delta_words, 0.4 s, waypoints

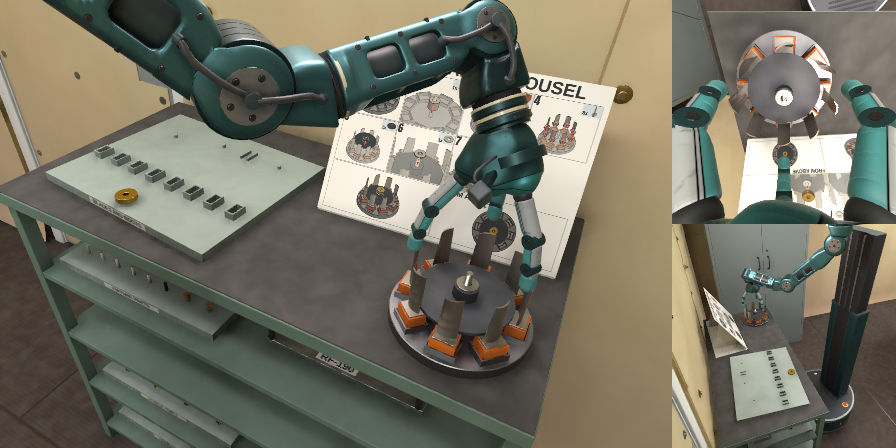R 195 381 487, 0 100 0, -52 0 85, 142, tips 0 -79 154, 69 40 153, -69 40 154. Base. Camera 523, 2 59 80, 100 -4 0

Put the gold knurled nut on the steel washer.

R left 6 up 2 away 2 tipaway 0 close 2t500506499i498498499m502499499 B500500500
